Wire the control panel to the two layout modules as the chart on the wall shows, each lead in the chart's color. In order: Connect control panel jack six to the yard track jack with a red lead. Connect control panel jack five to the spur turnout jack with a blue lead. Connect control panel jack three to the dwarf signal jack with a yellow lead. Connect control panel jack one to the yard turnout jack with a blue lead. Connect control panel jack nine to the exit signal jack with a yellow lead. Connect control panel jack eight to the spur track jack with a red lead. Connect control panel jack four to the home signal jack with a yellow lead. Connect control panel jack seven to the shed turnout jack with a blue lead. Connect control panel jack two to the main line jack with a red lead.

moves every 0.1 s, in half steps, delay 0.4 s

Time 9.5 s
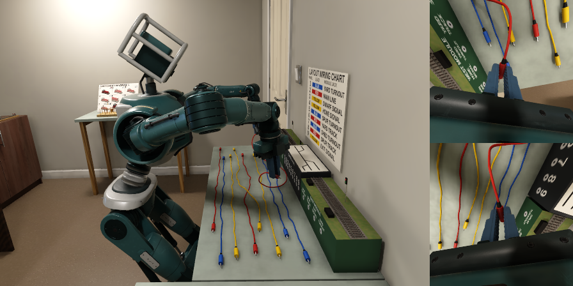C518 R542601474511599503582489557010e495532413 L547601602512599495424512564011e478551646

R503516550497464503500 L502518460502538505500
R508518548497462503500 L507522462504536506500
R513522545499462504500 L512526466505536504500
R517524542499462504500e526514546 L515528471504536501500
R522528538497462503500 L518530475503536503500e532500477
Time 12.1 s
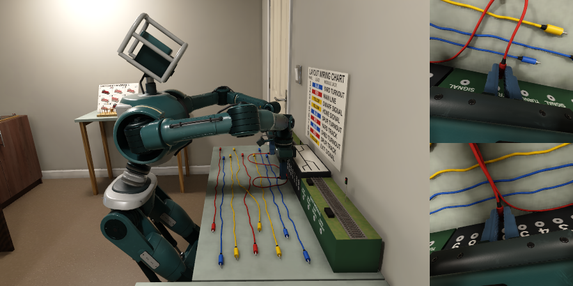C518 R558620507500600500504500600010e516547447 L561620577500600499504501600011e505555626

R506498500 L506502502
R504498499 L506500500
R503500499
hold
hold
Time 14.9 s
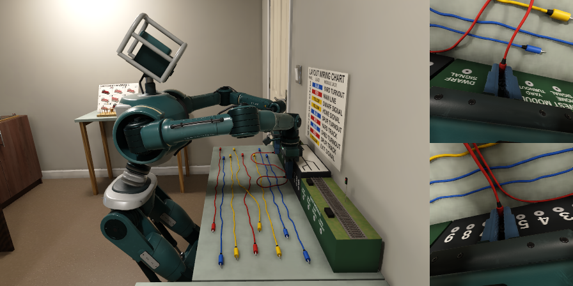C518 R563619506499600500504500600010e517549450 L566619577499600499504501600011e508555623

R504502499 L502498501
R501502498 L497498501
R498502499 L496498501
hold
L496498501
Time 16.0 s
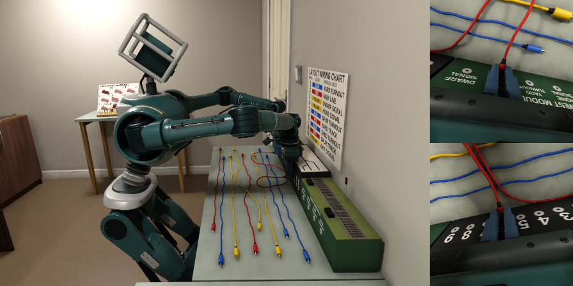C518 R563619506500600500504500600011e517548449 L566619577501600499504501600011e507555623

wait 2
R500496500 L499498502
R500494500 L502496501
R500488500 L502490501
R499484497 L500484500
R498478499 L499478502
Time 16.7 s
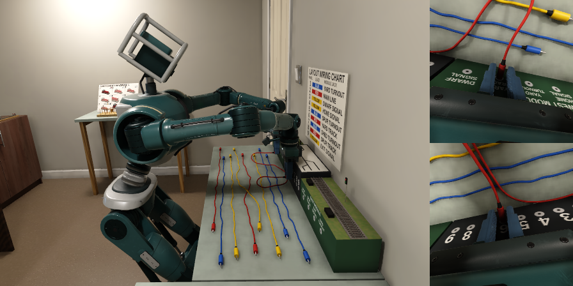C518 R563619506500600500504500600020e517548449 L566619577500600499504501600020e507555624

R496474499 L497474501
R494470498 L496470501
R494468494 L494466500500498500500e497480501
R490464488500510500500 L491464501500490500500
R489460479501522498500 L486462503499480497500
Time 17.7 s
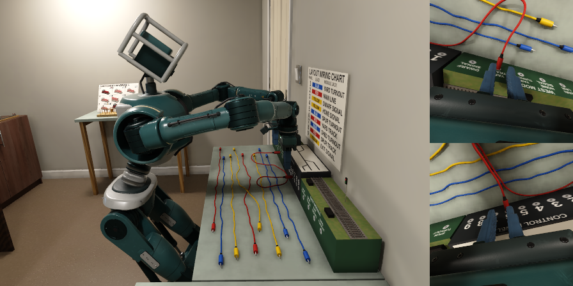C518 R560605503501600501515499599020e514540442 L563606578501600499493502600020e504549627

R485484429503532497500 L484482509497468497505
R481488419503532499500 L484484509497466497500
R477490411503534499500 L483488511497466497500
R478494407503534497500 L485494512497468497497
R484496403501534496500e444500433 L487496512496466499500
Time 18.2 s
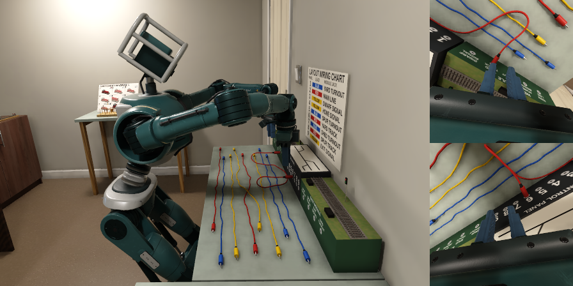C518 R557598488505600503544495590024e506534427 L559599580505600496464505593020e499547631

R487504402501532498500e443504439 L489500513496466499500
R489508400503532497500e444512443 L489504513497468497500
R491510397503534497500 L491510514497468497500
R493510397503534497500 L493512514497466497500e483500513
R493514402503534499500 L494516517497466497505
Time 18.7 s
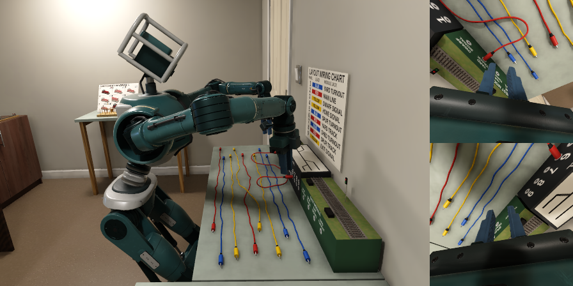C518 R552596463509600503570491571024e492535408 L555596583509599495436509576022e494547636

R492518406501534496500 L496518516497468497500
R492524410501532496500 L500524513496468499500
R493528419503532497500 L500528511497466497497
R495532426503534497500 L501530509497466497500
R496532430501534496500 L501530509497466497500
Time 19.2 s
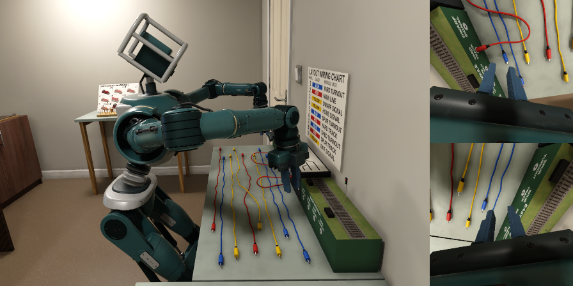C518 R549600437513599503588487546024e477541395 L553599587514599496416514553027e489548639

R500534441501534496500 L502532507495468496500
R502536448503534497500e486508493 L504536506495468496500
R502538458503528499500 L506540506497472497500
R504538465501524498500 L506540506499476497500
R504540476501514498500 L505540504498486499500
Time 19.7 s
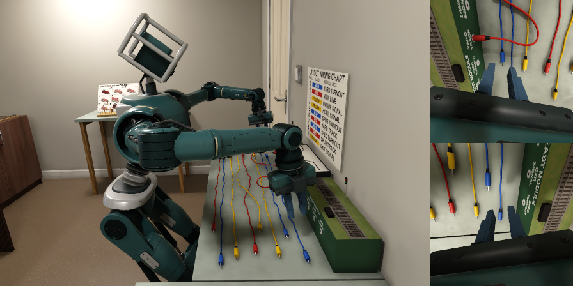C518 R548608416517599501597483516024e468547389 L553607590517598498404517524024e487551641

R505536485 L506536502
R505534491 L506534500500500500500
R506532496 L508530501
R505528498 L506528500
R504522499 L504524499
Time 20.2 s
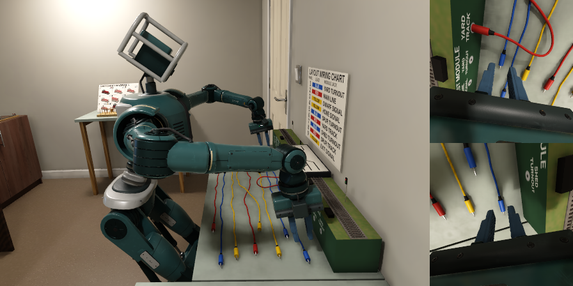C518 R549618406519598500598481496024e467550389 L555617591520598499402520504024e488554641

R504516499 L503518499
R504514501 L502514501
R502510501 L502510501
R500506500
R500504500
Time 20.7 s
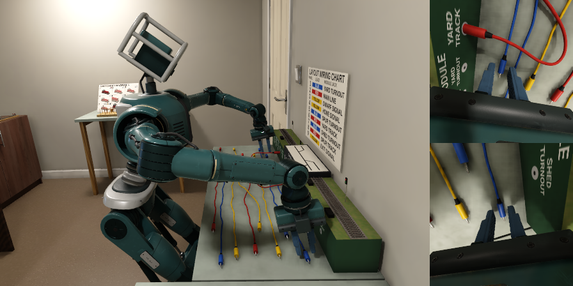C518 R550625405519598499598481496024e469551389 L556625591520598499402520504024e490556640

hold
R500500500
hold
R500500500500500500494 L500502500500500500494
R499502502 L500508500
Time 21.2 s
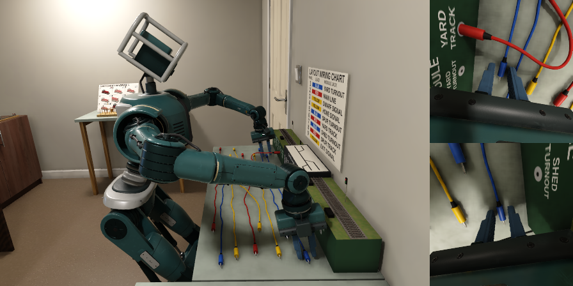C518 R551627406519598499598481496024e470552390 L557627591520598499402520504024e490557639

R499504504 L501512498
R499504502 L501510498
hold
hold
R502500501500500500482 L500502500500500500482
hold
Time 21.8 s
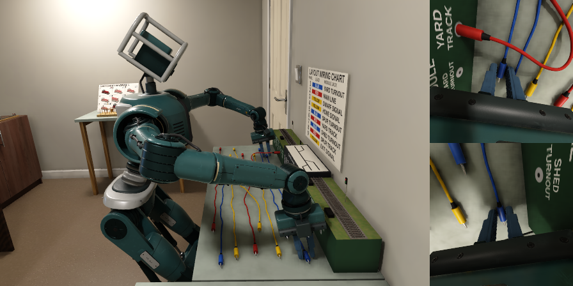C518 R550628406519598499598481496018e470552390 L557628591520598499402520504018e491557639

hold
L500502500
hold
hold
R499494504 L498496499
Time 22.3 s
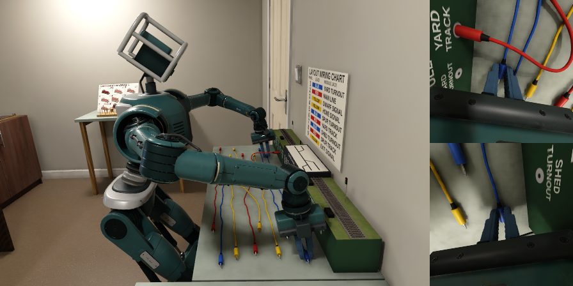C518 R551628406519598499598481496011e470552390 L557628591520598499402520504011e491557639

R497488509 L496488501
R490474516 L489474500
R482462521 L479464499
R470448530 L463456497e476480513
R459440532e464490489 L451452495
R442438530 L436450489
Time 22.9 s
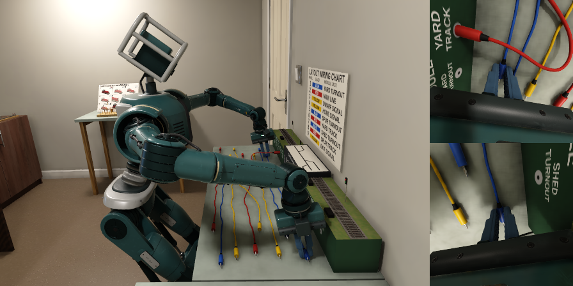C518 R550626407519598499598481496011e469551389 L556627591520598499402520504011e489557640

R432440529 L425452483
R426448528 L421454478
R425446530 L421450471
R424448534499496502500 L425448466501504503500
R428450535499488504500 L428448463501512503500
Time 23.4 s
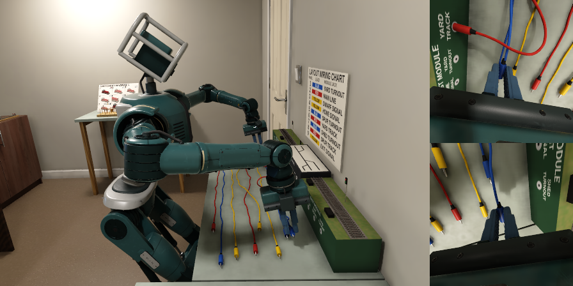C518 R539611415519598499598481496011e458551386 L543614589520598499402520504011e480552645

R438456531499478504500 L440454459503524503500
R451462529498468506500 L452458455502532505500
R462464533498464506500 L465458445502536505500
R473464539498462506500 L476458438503536503500
R484466543496462505500 L486460433505536504500
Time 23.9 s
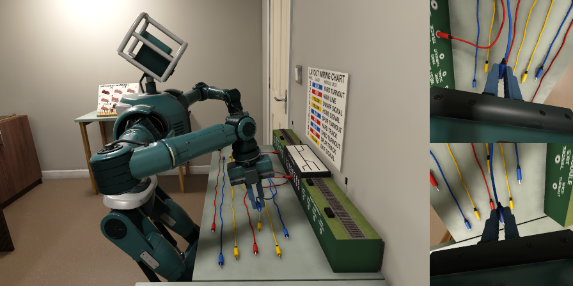C518 R519597423519598499598481502011e445555384 L523601581520598499402520510011e476549647

R496468545496464505500 L497462431502536505500
R507468551497464503500e543454511 L508462426502538505500e560458441
R515472552499464504500 L513464422503536503500e558458434
R522474551499464504500 L520472420503536503500e559466430
R530480551499464504500 L528480423503536503500
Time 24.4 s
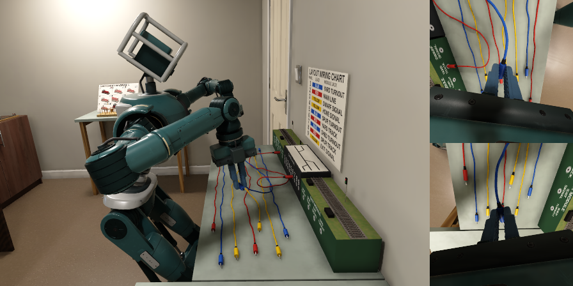C518 R511588433515599502593486535011e450551384 L516590565515599497411515542011e490541637

R538488552497464503500 L532490429503536503500
R544496550497464503500 L535494432501536503500
R546504544497464503500 L542500437501536503500
R546510538497464503500 L545508442503536503500
R550518533499464504500 L545518446504536501500
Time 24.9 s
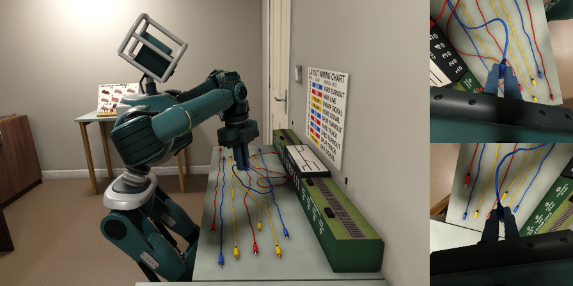C518 R517581447510599503576490564011e465537391 L521582544510599496429510570011e505533618

R551526529499464504500 L546526451502536501500
R551534525497464501500 L545534457501536503500
R549540522497464501500 L544542461503536503500
R548550520497464503500e545508533 L544552467504536501500
R548560515497464503500e545512533 L543560475504536501500e516528463
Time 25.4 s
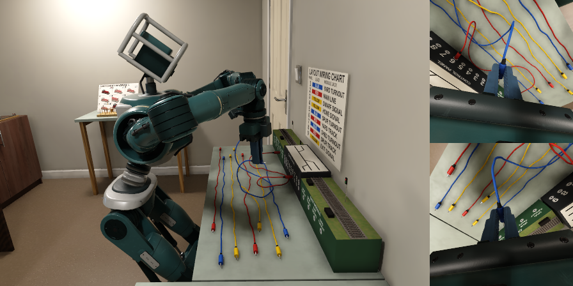C518 R530584458505600503550495586011e480533400 L533584528505600496457506590011e515536602

R542564513497464503500 L542564483503536503500
R537566509497468501500 L540566485501532503500
R534566506497478501500 L535568485502522501500
R533560503498488499500 L533564486502512501500
R532552501 L529558489
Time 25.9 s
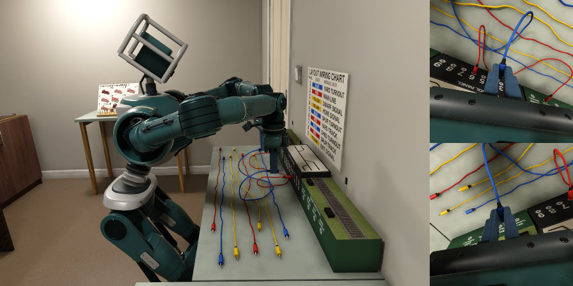C518 R543597463501600501519499598011e493536408 L544597519501600498489502599011e521544590

R532546501 L528550493
R525536501500500500500 L527538497499500497500
R522528499 L524526498
R515518499 L516516497
R511510500 L510508497
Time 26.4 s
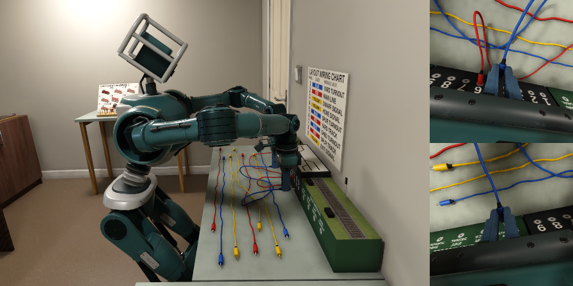C518 R552613465500600499504501600011e500544414 L554615516499600500504500600011e523553583

R504504499 L504502499
hold
hold
hold
L500500500
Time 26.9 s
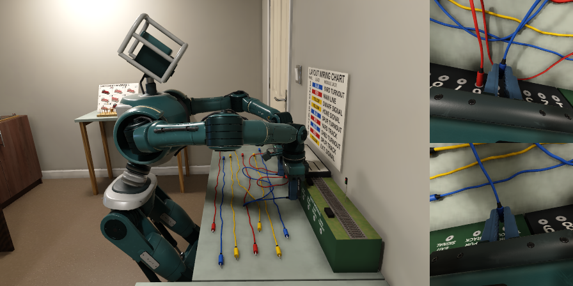C518 R557619465500600499504501600011e503546416 L558620515500600499504501600011e523556581

hold
R499502502 L503498497
R501504504 L506496494
L506496496
R503502503 L507498498
R506500502 L507500498
R508500501 L507502498
R508500501 L509502499
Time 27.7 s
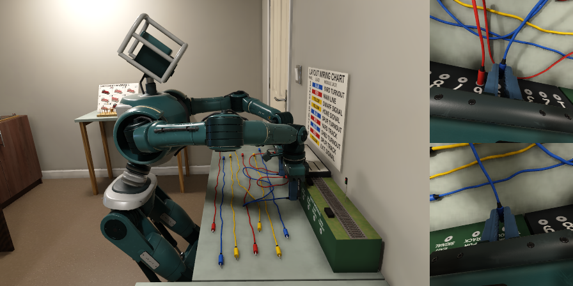C518 R557619465500600499504501600011e503547416 L559619514500600499504501600011e524556580

R508500501 L509500499
R506500500
hold
hold
hold
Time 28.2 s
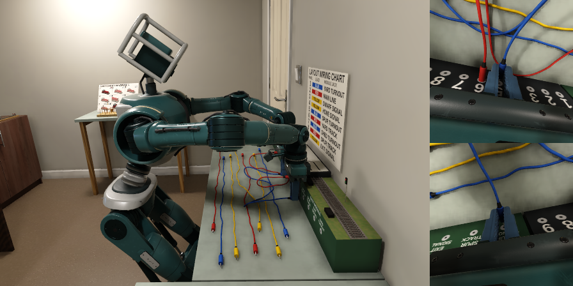C518 R558619465500600499504501600011e504547417 L561619514500600500504500600011e524556579

R500500500
R494500498
R494500498
R497500497
hold
hold
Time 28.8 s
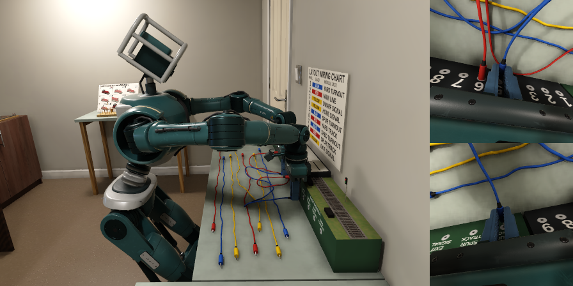C518 R558619465500600499504501600011e503547417 L561619514500600500503500600011e524556579

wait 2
R503500499
R504500499
R506500500
R508500501
R508500501
R506500500
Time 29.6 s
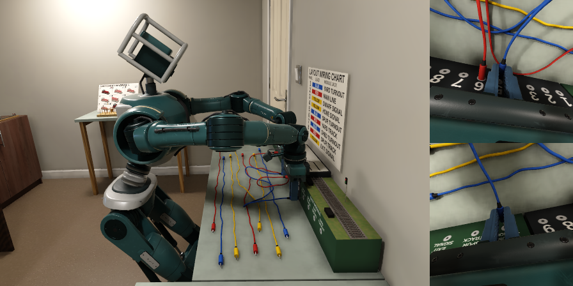C518 R557619465500600499504501600011e503547416 L561619514500600500503500600011e524556579

hold
R504502501
hold
hold
R506502500e502494505 L507502498
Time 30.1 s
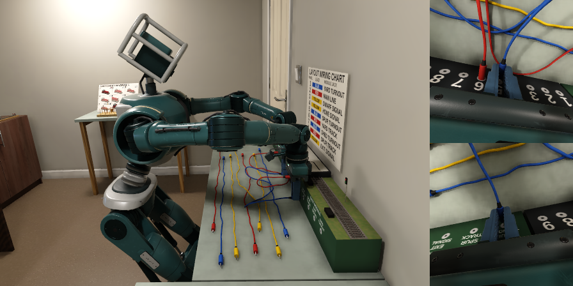C518 R559619465500600499504501600011e504547417 L561619514500600500503500600011e524556579

R510504502 L511504500
R515506501 L513504498
R515506501 L513504500
R516506502 L515504499
R517508500 L518504498
R517506500 L518506498
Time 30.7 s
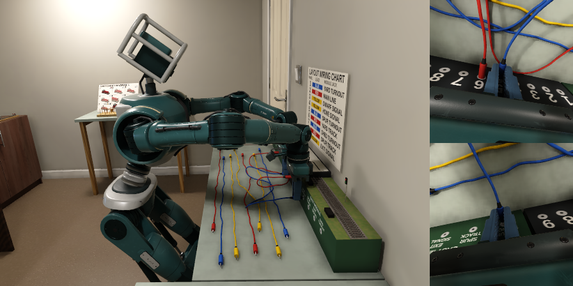C518 R560619465500600499504501600011e504546419 L562619514500600500504500600011e524556578

R515506501 L518506498
hold
hold
R508504503 L507504498
R503502503 L503502497
